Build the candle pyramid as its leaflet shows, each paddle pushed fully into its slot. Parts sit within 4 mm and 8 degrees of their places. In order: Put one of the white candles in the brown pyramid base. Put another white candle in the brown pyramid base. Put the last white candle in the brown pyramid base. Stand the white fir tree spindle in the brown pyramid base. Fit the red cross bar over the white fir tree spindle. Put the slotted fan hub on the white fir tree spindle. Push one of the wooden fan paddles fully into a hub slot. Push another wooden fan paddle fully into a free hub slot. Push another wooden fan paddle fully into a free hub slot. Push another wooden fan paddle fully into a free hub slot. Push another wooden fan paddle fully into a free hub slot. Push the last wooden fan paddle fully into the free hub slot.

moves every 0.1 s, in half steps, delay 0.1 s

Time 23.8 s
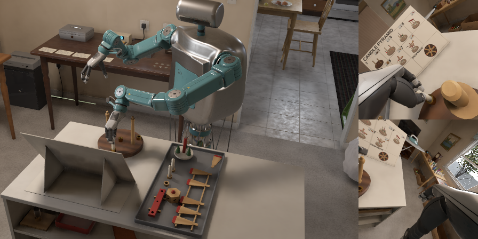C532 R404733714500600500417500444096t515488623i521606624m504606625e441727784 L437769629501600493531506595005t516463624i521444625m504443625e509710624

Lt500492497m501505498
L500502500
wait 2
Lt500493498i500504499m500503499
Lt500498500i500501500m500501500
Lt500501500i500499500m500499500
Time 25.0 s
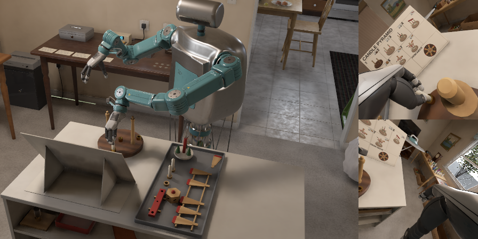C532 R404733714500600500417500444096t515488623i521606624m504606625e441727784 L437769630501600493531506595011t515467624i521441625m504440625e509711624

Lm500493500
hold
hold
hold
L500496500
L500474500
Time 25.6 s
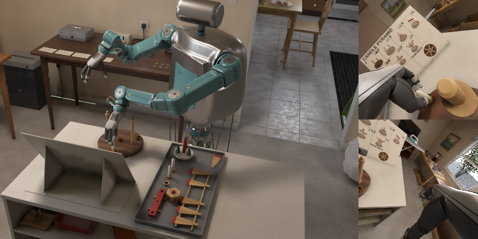C532 R404733714500600500417500444096t515488623i521606624m504606625e441727784 L437769630501600493531506595027t515474624i521432625m504432625e509711624

L500450500500502500500e498470487
L502434499502510499500e503460476
L506432495504520498500e517460462
L518442486507538496500e539466440
L529454478510554497500e562474423
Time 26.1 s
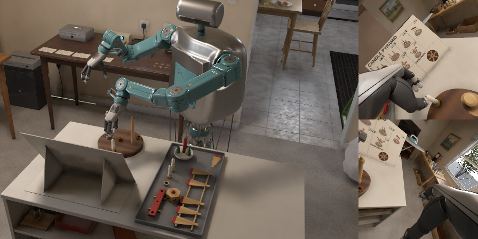C532 R404733715500600500417500444096t515488623i521606624m504606625e441727784 L437757629500600494538505592027t515474624i521432625m504432625e510704619

L543470469510564497500e582480415
L551480465510566497500e594484420
L559490461509566495500e600486428
L564496458507564496500
L568504454506564495500
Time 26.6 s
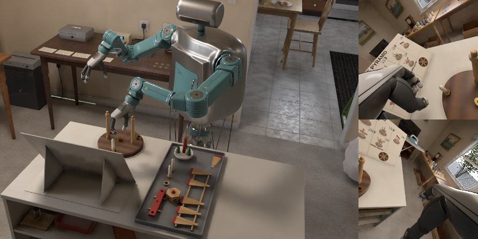C532 R404733714500600500417500444096t515488623i521606624m504606625e441727784 L448749622502600501581497559027t515474624i521432625m504432625e531698599

L573510454506566495500
L575514453504566495500
L576516452504566495500
L579518453504566498500
L579518453504566498500
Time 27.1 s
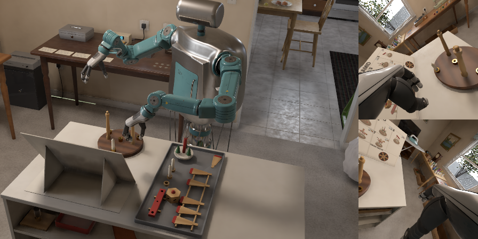C532 R404733714500600500417500444096t515488623i521606624m504606625e441727784 L467751610508600502600492504027t515474624i521432625m504432625e558696590

L579520453502564499500
L578520455500566500500
L577522458501566502500
L574518460502566504500
L573518463503566505500e521502502
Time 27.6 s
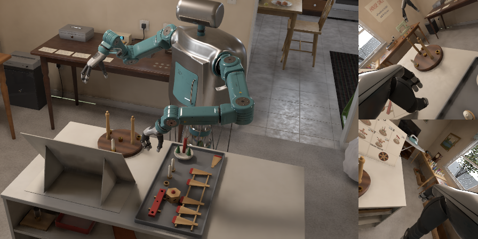C532 R404733714500600500417500444096t515488623i521606624m504606625e441727784 L488756599507600499585493448027t515474624i521432625m504432625e574697589

L569516464503564505500e514500502
L560514472503554505500e507502501
L544512480505542504500
L525508487504526503500
hold
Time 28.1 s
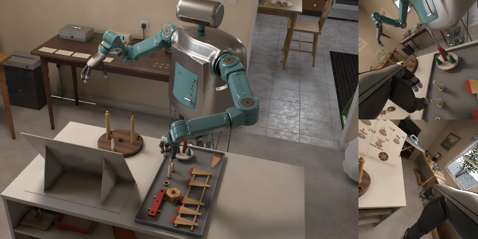C532 R404733714500600500417500444096t515488623i521606624m504606625e441727784 L504760591500600500550500413027t515474624i521432625m504432625e578698590

hold
L500500500
hold
hold
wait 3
L500518504498502501500
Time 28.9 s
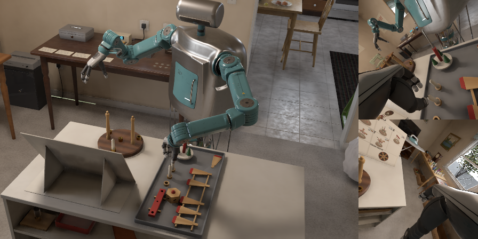C532 R404733714500600500417500444096t515488623i521606624m504606625e441727784 L505760590500600500546500411027t515474624i521432625m504432625e578698590

L500538509
L500546509
L500544504
L501538502
L501532502
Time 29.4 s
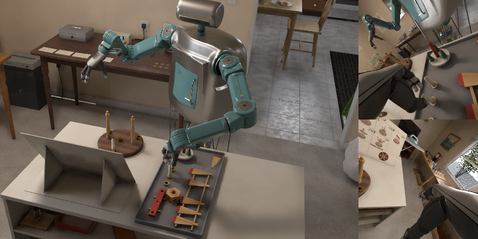C532 R404733714500600500417500444096t515488623i521606624m504606625e441727784 L505770592500600500545500411027t515474624i521432625m504432625e577701590

L500518500
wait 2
L500500500
hold
Lt500495500i500504500m500504500
hold
Li500504500m500504500
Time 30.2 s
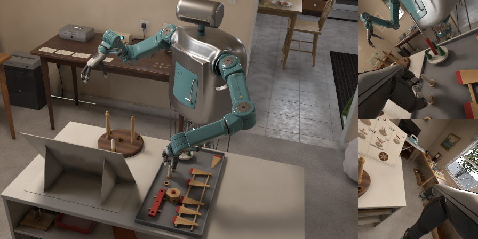C532 R404733714500600500417500444096t515488623i521606624m504606625e441727784 L505773592500600500545500411024t515472624i521434625m504433625e576703590

Lt500497500i500504500m500505500
Lt500497500i500504500
Lt500497500i500504500m500505500
Lt500497500i500504500m500505500
Lt500497500i500504500m500505500
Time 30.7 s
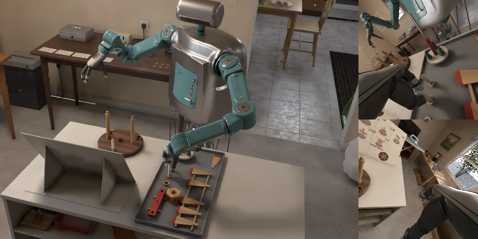C532 R404733714500600500417500444096t515488623i521606624m504606625e441727784 L505773592500600500545500411012t516467624i521440625m504440625e576703590

Lt499496500i500504500m500505500
Lt499501500i500505500m500499500
Li500505500m500499500
Li500505500
L500498500t500495499i500501499m500503499
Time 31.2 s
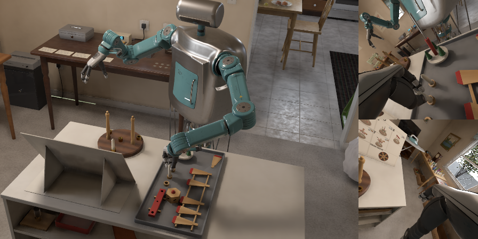C532 R404733714500600500417500444096t515488623i521606624m504606625e441727784 L505773592500600500545500411009t515468624i521446626m504442626e576703590

L500492500t501491498i500501499m500504499
L500482500t501493499m500503499
L500470500i500502499m500503499
L500464500t500495498i499503498m501504498
L500462500t500494498m501505498
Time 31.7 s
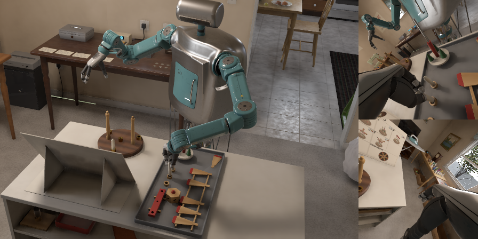C532 R404733714500600500417500444096t515488623i521606624m504606625e441727784 L505768592500600499545500411005t516465624i521447625m504442626e577702590

L500468500t500493498i500503499
L500482500m500505498
L500492500t499493498
Lm500506498
Lt499492498
